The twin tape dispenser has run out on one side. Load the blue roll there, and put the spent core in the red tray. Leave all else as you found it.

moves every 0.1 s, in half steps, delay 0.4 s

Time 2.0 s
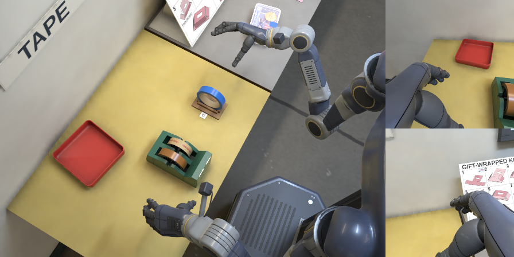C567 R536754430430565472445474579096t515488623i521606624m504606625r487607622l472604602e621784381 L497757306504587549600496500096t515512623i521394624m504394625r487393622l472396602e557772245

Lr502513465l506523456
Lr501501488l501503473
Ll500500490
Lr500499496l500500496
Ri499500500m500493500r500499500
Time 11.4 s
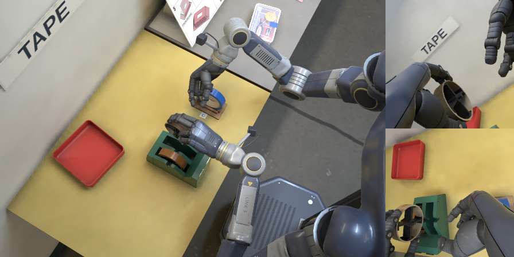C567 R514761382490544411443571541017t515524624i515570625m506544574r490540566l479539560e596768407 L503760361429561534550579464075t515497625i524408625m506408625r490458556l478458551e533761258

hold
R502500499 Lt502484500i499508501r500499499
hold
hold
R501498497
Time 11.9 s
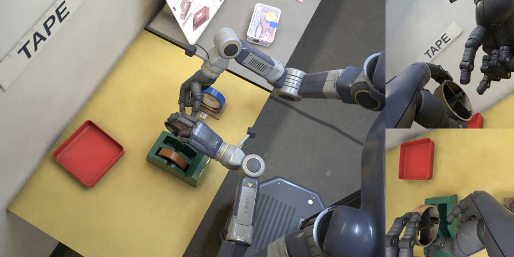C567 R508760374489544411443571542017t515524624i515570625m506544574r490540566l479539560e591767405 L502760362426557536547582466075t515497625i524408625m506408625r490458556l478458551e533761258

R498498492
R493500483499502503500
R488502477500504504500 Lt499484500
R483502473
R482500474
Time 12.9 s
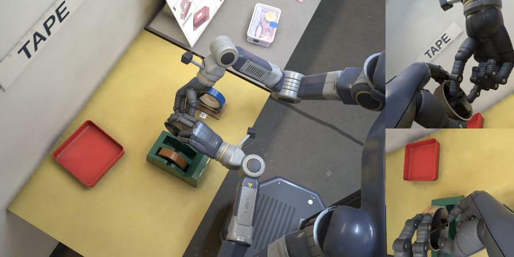C567 R504761368487544411442569543017t515524624i515570625m506544574r490540566l479539560e589767403 L502760362426557536547582466075t515497625i523408626m506408625r490457556l478458551e533761258

hold
Rt500504500i500496500
Rt500505500
Ri500495500
Rt500504500i500495500
Ri500495500
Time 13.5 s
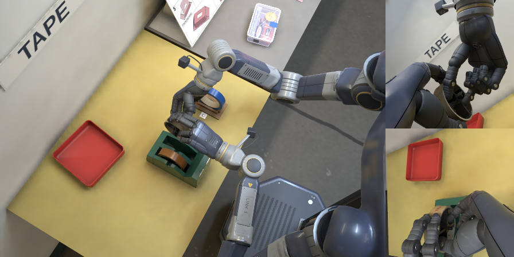C567 R502761366487544411442569543017t515524624i515570625m506544574r490540566l479539560e588767402 L502760362427557536547582466075t515497625i523408626m506408625r490457556l478458551e533761258

Rt500503500i501495500
Rt499503500i500499500
Rt500504500
Rt500504500
Rt500504500
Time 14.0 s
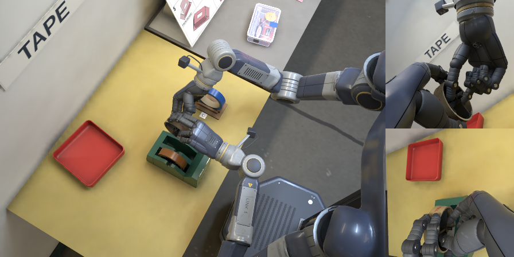C567 R502761366487544411442569543007t515531624i515563626m506544574r490540566l479539560e588767402 L502760362427557536547582466075t515497625i523408626m506408625r490457556l478458551e533761258

Rt500505498i501492498m500500499r500500499l500500499
Rt501512496i502484495m500500497r500500497l501500497
Rt502518493i504479492
Rm500500497r500500497l501501497 L502500499
Rt502518493i503480492m500500497r500500497
Rm500500497r500500497l500500498
Rm500500497r500500497l500500498
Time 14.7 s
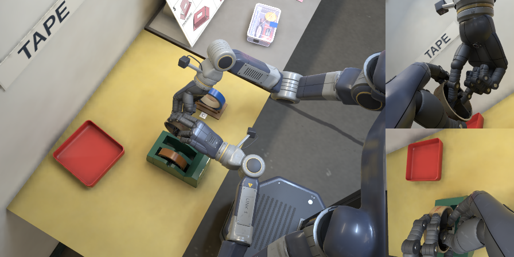C567 R502761366487544411442569543002t515535624i515561625m506544572r490540564l479539558e588767402 L502760362427557536547582466075t515497625i523408626m506408625r490457556l478458551e533761258

hold
Rm500500497r500501497l500501498
hold
R503498501m500500497l500501498
Rm500500497r499501498
hold
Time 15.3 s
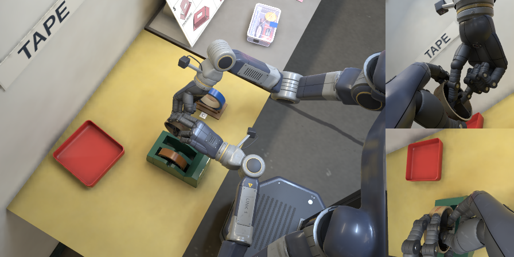C567 R502761366487544411442569543002t515535624i515560625m506544567r491540559l479540553e588767402 L502760362427557536547581466075t515497625i523408626m506408625r490457556l478458551e533761258

hold
R504496503m500501499r500502499l500501499
R505496506
R509496509
R512496514e507498512
R516496517
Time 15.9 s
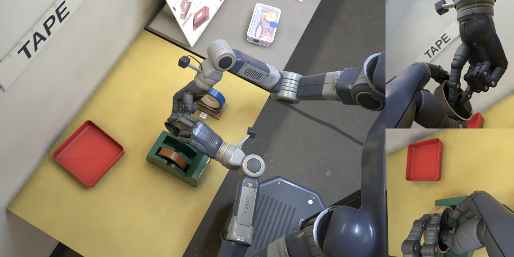C567 R502761366487544411442569543002t515535624i515560625m507544563r490542556l478541551e588767402 L502760362427557536547582466075t515497625i523408626m506408625r490457556l478458551e533761258

R516496518
R519498524
R525498530
R527498531
R526498532
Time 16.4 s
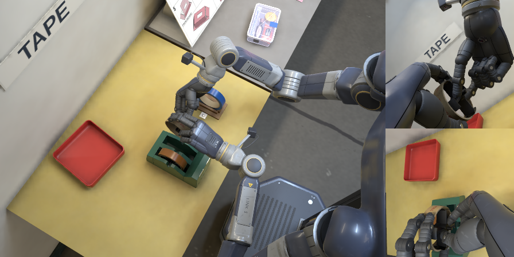C567 R505761369487544411442569543002t516535624i515560625m507545562r490543555l478542551e590767404 L503760362427557537547582466075t517497625i524408626m507408625r490457556l478458551e533761258

R518498522
R510498511
R506500503
hold
hold
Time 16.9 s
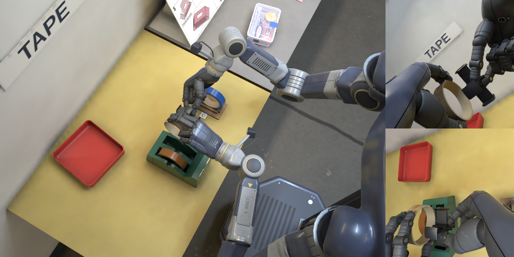C567 R510760377486544411442569543002t515535624i515560625m507545562r490543555l478542551e594769405 L502760362426557536547582466074t515497625i523408626m506408625r490457556l478458551e533761258

hold
R506500503501500502500 L497498499502498499500
R511500512503500505500 L491500500503498496500
R520504530504500512500 L474500502505496488500e495496507
R533508550506500520500 L457502504509492482500e495498512
R546512571509498527500 L441502508513488477500e496500518
R556514586512498532500 L429504510516486474500e492498524
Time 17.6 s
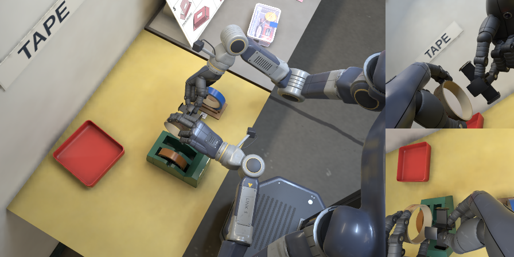C567 R512761378486544411441569543002t515535624i515560625m507545562r490543555l478542551e595769406 L502760362426557536547582467074t515497625i523408626m506408625r490457556l478458551e534761258

R560512588511498535500 L424506511515486472500e486494525
R560510584511498535500 L423506509515486469500e484490526
R559512582512498532500 L422504507515486469500e483486527
R558516580512498532500 L421502505516486471500e478482527
R546526566512498532500 L421502505516486471500e476478528
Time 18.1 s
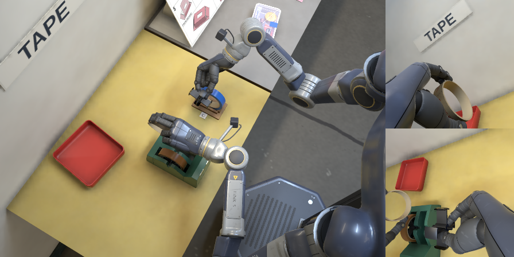C567 R521763395478547414428552547002t515535624i515560625m507545562r490543555l478542551e609776403 L488761364435566536564574479074t515497625i523408626m506408625r490457556l478458551e532761262

R530536548511498530500 L421504505515486469500e477474530
R515554524509498527500 L420506503515486469500e478472532
R505570504508498523500 L422506503516486471500e477470534
R498572492508498519500 L422508503516484471500e477468537
R498566488507500514500 L422508503516484471500e478464543
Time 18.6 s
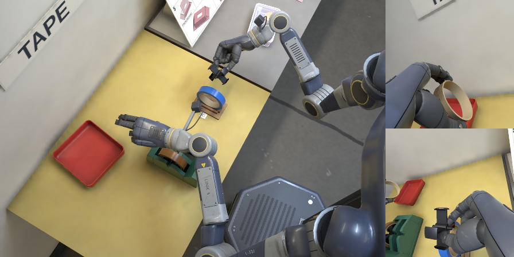C567 R535768418464546419416521550002t515535624i515560625m507545562r490543555l478542551e620781397 L466764366451578540584554499074t515497625i523408626m506408625r490457556l478458551e527756269

R499552489505500509500 L421506505516486471500
R501538493503500505500 L423506504515486472500
R500522496 L432516500514488475500
R501508497 L445528495511490478500
R501502497 L464546487506492486500
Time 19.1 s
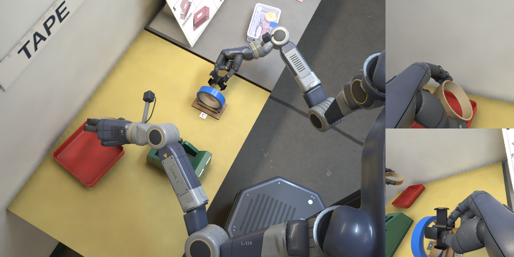C567 R536786420456543421413500549002t515535624i515560625m507545562r490543555l478542551e624784386 L444767367468583547595526519074t515497625i523408626m506408625r490457556l478458551e520748279

L482560482503496494500
L497562481
L504554482500498500500
L506536486
L506518490
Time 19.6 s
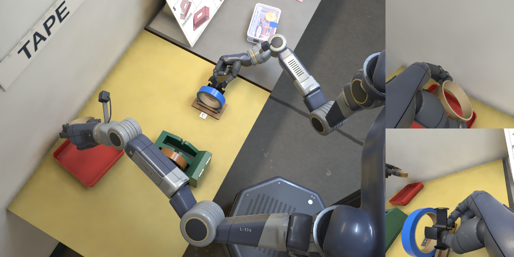C567 R536792419455543422413497549002t515535624i515560625m507545562r490543555l478542551e625784384 L428774367482582554595501530074t515497625i523408626m506408625r490457556l478458551e518739290

hold
hold
L502498499
hold
hold
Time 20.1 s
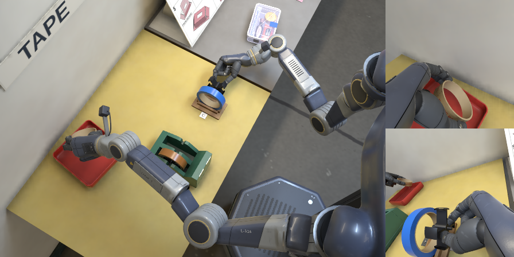C567 R536792419455543422413497549002t515535624i515560625m507545562r490543555l478542551e625784384 L428786364482582555595499531074t515497625i523408626m506408625r490457556l478458551e520745289

R502502495
R500506491
R499506489498502501500
R498504488
R496502484
R494500480
R492498481
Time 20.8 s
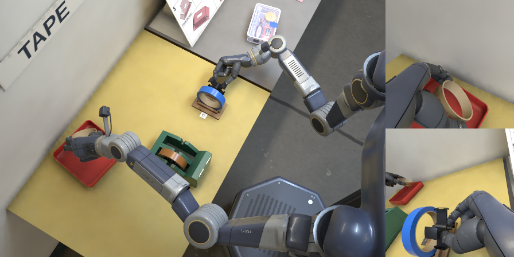C567 R535793418455543422413497549002t515535624i515560625m507545562r490543555l478542551e625784383 L428786364482582554595500531074t515497625i523408626m506408625r490457556l478458551e520745289

R493498486
R494500489
R497504495
R501506497
R501504497
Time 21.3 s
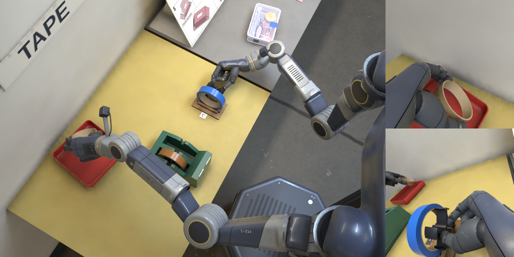C567 R534793414454542422413497550002t515535624i515560625m507545562r490543555l478542551e626784380 L428786364482582554595500531074t515497625i523408626m506408625r490457556l478458551e520745289

R500500496505500497500
R499496494511500494500
R499496494511500494500
R498496492509500495500
R494496489507500496500
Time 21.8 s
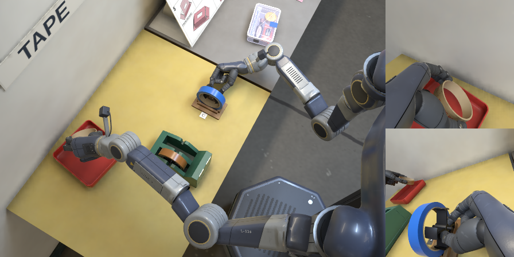C567 R533795413454542422413497550002t515535624i515560625m507545562r490543555l478542551e626785380 L428786364482582554595500531074t515497625i523408626m506408625r490457556l478458551e520745289

R493498486505500497500
R493498486
R493498488
R497498490502500499500
R498498492
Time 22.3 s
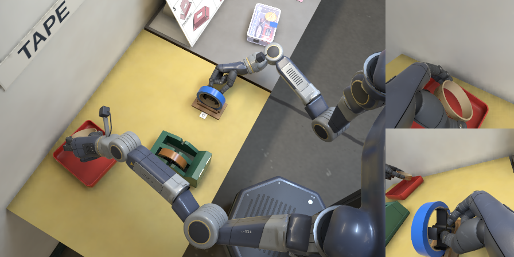C567 R532794411456551426413497549002t516535624i516560625m507545562r490543555l478542551e627785379 L428786364482582554595500531074t515497625i523408626m506408625r490457556l478458551e520745289

hold
R501498497
hold
hold
hold
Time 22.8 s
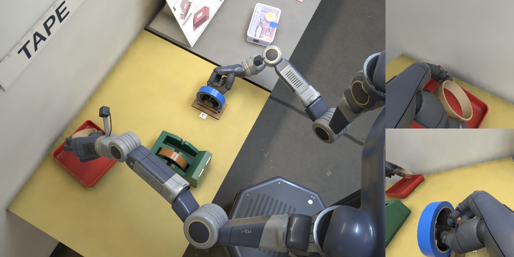C567 R530794409457553427413497549002t515535624i516560625m507545562r490543555l478542551e627785378 L428786364482582554595500531074t515497625i523408626m506408625r490457556l478458551e520745289

R502496499t501514495i503485495
Rt500505499i501495499
Rt500499500i500501500
Rt500498500i499502500
Rt500497500i499503500
Rt501496500i500504500
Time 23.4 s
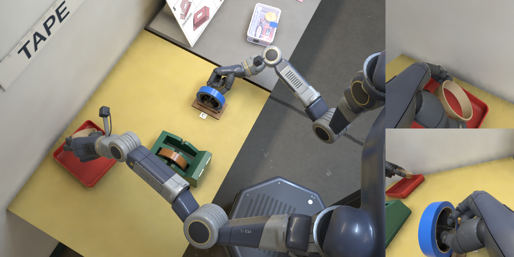C567 R530794408457553427413497549002t515535624i516560625m507545562r490543555l478542551e627785378 L428786364482582554595500531074t515497625i523408626m506408625r490457556l478458551e520745289

Rt500492500i500506500m500499505r500498504l500498503
Rt500493500i500505500m500499504l500499503
Rm500499507r500498507l501498506
Rr500500504l501499503
Rm500501504r500500502
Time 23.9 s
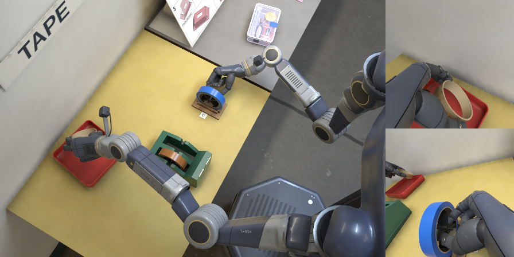C567 R530794408457553427413497549008t515531624i515564626m507545562r490543555l478542551e627785378 L428786364482582554595500531074t515497625i523408626m506408625r490457556l478458551e520745289

R504500500m500500502r500500502l500500502 L501502497
R505500502m500500502 L501506497
R505498506m499500502r500500502 L500516496
R509498513502498499500m499500502r500500502l500500502 L499524494e499498503
R517494523504496500500m500500502 L497526495501502502500
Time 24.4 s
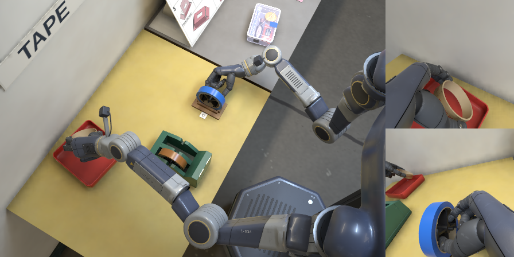C567 R530794408457553427413497549017t515524624i515570626m507544571r490541562l479540556e627785378 L428786364482582554595500531074t515497625i523408626m506408625r490457556l478458551e520745289

R518490529508494503500r500499501 L496524493
R520488526514490504500 L503524492500500500500
R524486519519486506500 L505520488
R520480508523484506500l501499500 L507516483
R517476498526482507500 L507516483
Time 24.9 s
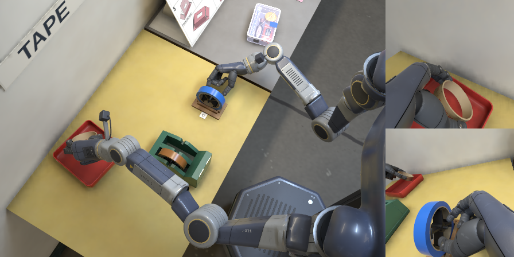C567 R532793412458554427412496548017t515524624i515570626m506544573r490541565l478540559e626785379 L427792363482582555595500531074t515497625i523408626m506408625r490457556l478458551e520745290

R514476493529480507500 L507518483
R513474491529478507500 L505518484
R515474490529478507500 L504518486
R515474490529480507500 L504514491
R514474488529480507500 L503508494
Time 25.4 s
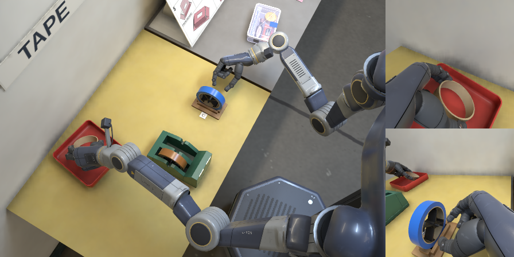C567 R538789416464565433407483534017t515524624i515570626m506544574r490540566l479539560e625784384 L428797360482582555595500531074t515497625i523408626m506408625r490457556l478458551e521748288

R513474486529480507500 L503504496t500489500i500506500m500505500
R516474487526480507500 Lt500496500i500502500m500501500
R516476487526478507500t500499501i500501500 Lt500501500i500499500m500499500
R512478489529478507500 Lt500502500i500498500m500498500
R510480488529480507500t500498500i500501500 Lt500503500i500497500m500497500
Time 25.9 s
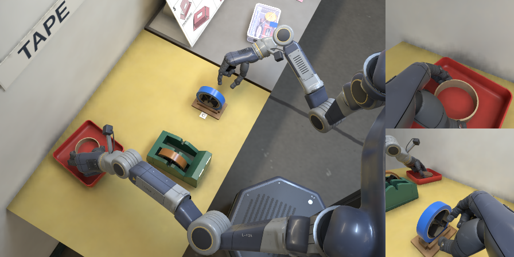C567 R542783414470580448405470508017t515524624i515570626m506544574r490540566l479539560e624784387 L428802357482582555595500531073t515496625i524408626m506409626r490457556l478458551e523750286

R503482485527480508500i500501500 Lt500503500i500496500m500496500
R498484483527480508500t500498500i499502500 Lt500508500i500492500m500490500r500500503l500502504
R495488482529480507500 L504494498t500507500r500501503l500501503
R495492482528478506500t500498500i500502500 L503488496t500505500r500502507l501502505
R495494482528478506500 L503478494r500501503l501500503
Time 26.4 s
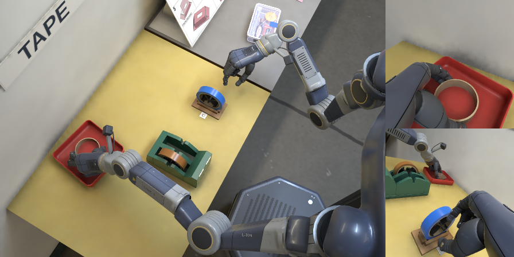C567 R545777412473590465409464480019t515523625i515571626m506544574r490540566l479539560e624783389 L428802357482582555595500531079t515500625i524405625m506407626r490457556l478458551e523750286

R495494482529480507500t500498500i500502500 L504466491r500500502l500500503
R495492482529480507500e503496510 L505456488r500500502l500500502
R494492485527480508500t501497500i500503500e502496512 L507448487t500501500
R494492485527480508500 L509444486r500500502l501500501
R495494482529480507500t500497500i500502500 L511446483r500500502l501500501
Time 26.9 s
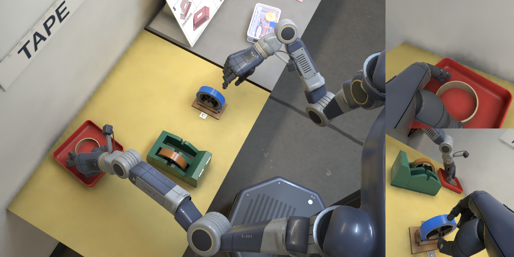C567 R544774408471594485418467453023t515520625i515573626m506544574r490540566l479539560e622782392 L428800356482582555595500531096t515509624i524397625m506397626r490459562l479460556e523750285

R495494482529480507500 L522448473e498500462
R495494482529480507500i500501500 L531452461l500501501e505506450
R495498482529480507500 L539454450r500501501
R495502482527480508500 L544452443
R497506486524480508500 L548452436
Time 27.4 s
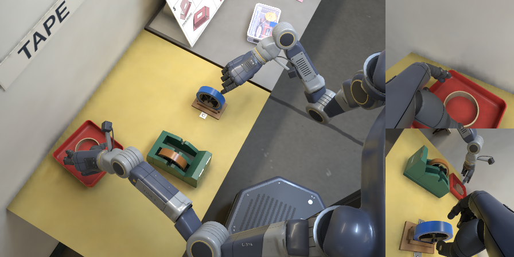C567 R542773404464593505432478430028t515517625i515577626m506544574r490540566l479539560e622782394 L430786353482582555595500531096t515509624i524397625m506397626r490459564l479460559e522750278

R499508489523484506500 L548454436
R499504494515490503500 L540462443e520508451
R501502497508494503500 L531472452
L521484471
L511492487
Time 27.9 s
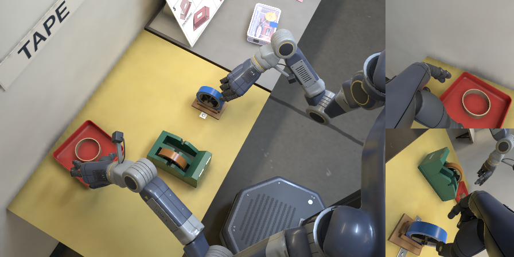C567 R539773400455587521448494415029t515516625i515577626m506544574r490540566l479539560e622782393 L441773339482582555595500531096t515509624i524397625m506397626r490460566l479461560e527755263

L507496496
L504498498
hold
hold
Rt500499500i500502500m500500501
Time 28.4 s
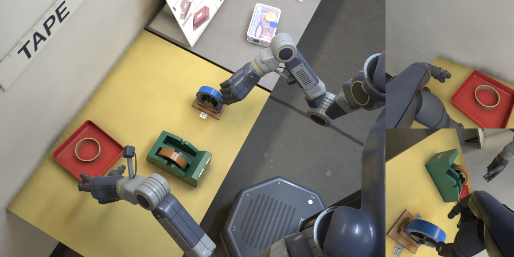C567 R539773400452584526453500412029t515516625i515577626m506544574r490540566l479539560e623782392 L448766328482582555595500531096t515509624i524397625m506397626r490460566l479461560e531757254

Rt500493501i502509501m499501512
Rt500483501i505516501m498509532
Rt500477499i505522499m499538546
Rt500480497i506519497m501559535
Rm502544515
Ri503504499m502527501
hold
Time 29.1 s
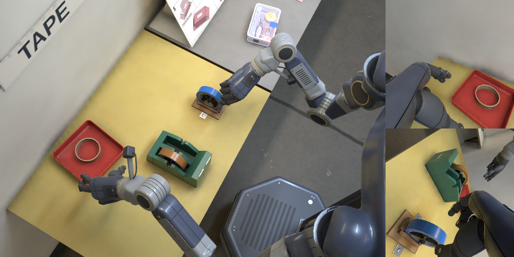C567 R539773400452584525453500412043t515508626i517587627m506544590r490540566l479539560e623782392 L449766328482582555595500531096t515509624i524397625m506397626r490460566l479461560e531757254

hold
hold
R500502500t500502501i500498501m500498500
R500504500t500510501i500496501m500495500
R498508501t500510501i500489501m500488500
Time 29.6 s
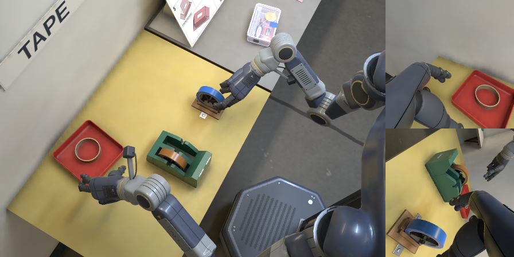C567 R539773400452584525453500412096t515488623i524606624m507605625r490540566l479539560e623782392 L449766328482582555595500531096t515509624i524397625m506397626r490460566l479461560e531757254

R495514503t500510500m500487500
R490518503t500512500i500489500m500488500
R488520504t500513500i500489500m500488500
R490520503t500512500i500489500m500488500
R492520502t500508500i500489500m500488500
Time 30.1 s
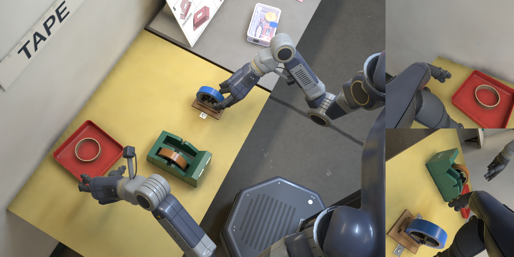C567 R538775400452584525453500412088t515496624i524599626m507600625r490540566l479539560e623782391 L449766328482582555595500531096t515509624i524397625m506397626r490460566l479461560e531757254

R493516504t500504500i500490500m500495500
R495514503t500503500i500495500m500495500
R497508504t500503500i500496500
R501502502500500500500t500503500m500497500
Rt501500500i500499500m499500500
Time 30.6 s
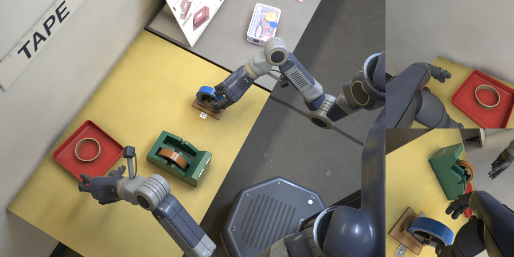C567 R535780401452584525453500412052t515513624i524581626m507580625r490540566l479539560e624783389 L449766328482582555595500531096t515509624i524397625m506397626r490460566l479461560e531757254

Rt501506499i500496499m500497499r500500499l500500499
Rt500503500i500496500m500497500r500501500l500501500
Rt500504500i500495500m500496500
Rt500503500i500496500m500496500r500500501l500500501
Rt500504500i500495500m500496500
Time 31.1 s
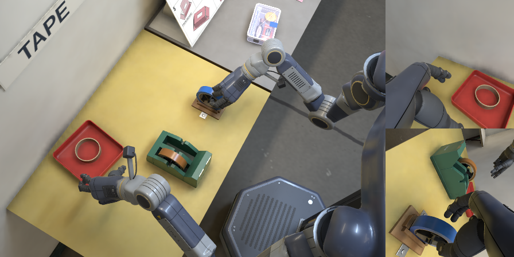C567 R534783402452584525453500412042t515517624i524574626m506575625r490540566l479539560e624783389 L449766328482582555595500531096t515509624i524397625m506397626r490460566l479461560e531757254

Ri500495500m500496500
Rt500503500i500495500m500496500
Rt500503500i500495500m500496500
Rt500503500i500495500m500496500
Rt499503501i500499500m500496501
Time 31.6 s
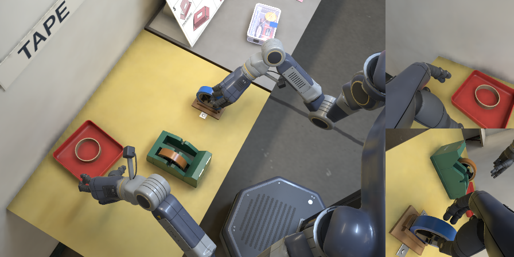C567 R534783402452584525453500412030t515523624i524567625m506569625r490540566l479539560e624783389 L449766328482582555595500531096t515509624i524397625m506397626r490460566l479461560e531757254

Rt500499500m500496500
Rm500498500
Rt501512497i499492498m500496498r500500498l500500499
Rt502524493i498488496m500492496r500500497l501500497
Rt503531490i498485495m499488494r500500497
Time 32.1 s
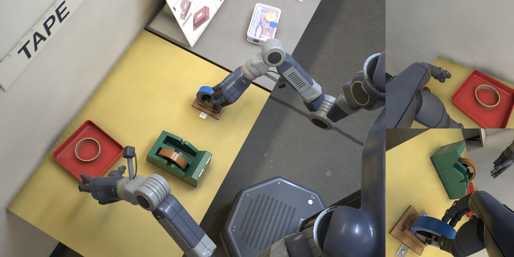C567 R534782401452584525453500412022t515525625i524562626m506563625r490540566l479539560e624783389 L449766328482582555595500531096t515509624i524397625m506397626r490460566l479461560e531757254

Rt503529490r500500497l501500497
Rm499488494r500500497
R502496499i497485494r500500497l500500498
R502492499r500500497l500500498
R503484501
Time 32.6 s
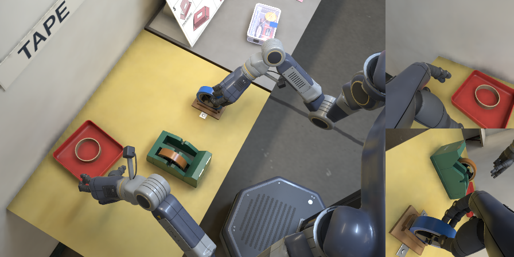C567 R534783402452584525453500412018t515528624i524561626m506561625r490540563l479539557e624783389 L449766328482582555595500531096t515509624i524397625m506397626r490460566l479461560e531757254

R503470501r500501497l500501498
R502458499
R497450490
R491444482r499501499l500501498
R486440473
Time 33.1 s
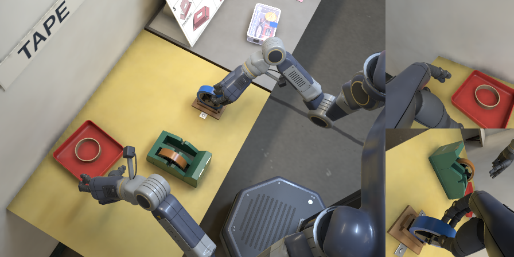C567 R534780402452584525453500412018t515527624i525560625m506561625r491540559l479539554e623783390 L449766328482582555595500531096t515509624i524397625m506397626r490460566l479461560e531757254

R481440460
R475442448r500501499l500501499
R468446440
R464456435
R462468432
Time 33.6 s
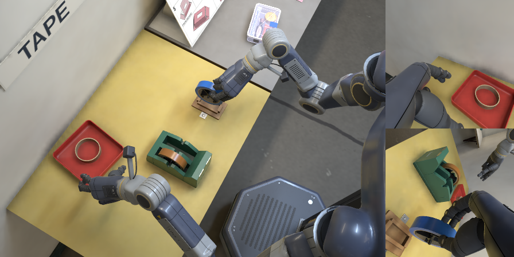C567 R531765397452584525453500412018t515527624i525560625m506561625r490541557l478541551e616779400 L449766328482582555595500531096t515509624i524397625m506397626r490460566l479461560e531757254

R460478428
R462488427
R462496427
R464498431501502502500
R469498437e462482488
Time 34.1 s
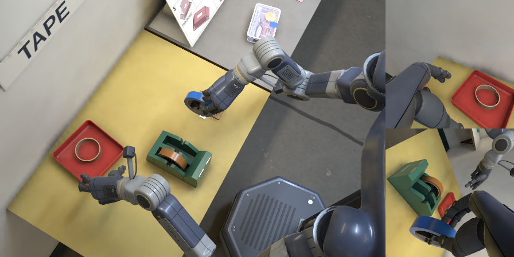C567 R522753379452584526453500412018t515527624i525560625m506561625r490542556l478542551e599770407 L449766328482582555595500531096t515509624i524397625m506397626r490460566l479461560e531757254

R475498448
R480500463
R487502475
R494500485
R498500492
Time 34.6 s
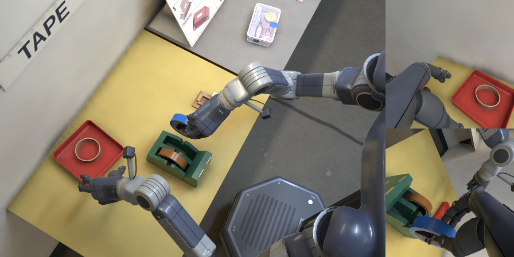C567 R511753360453584527452501412018t515527624i525560625m506561625r490542556l478542551e586765403 L449766328482582555595500531096t515509624i524397625m506397626r490460566l479461560e531757254

hold
hold
hold
hold
hold
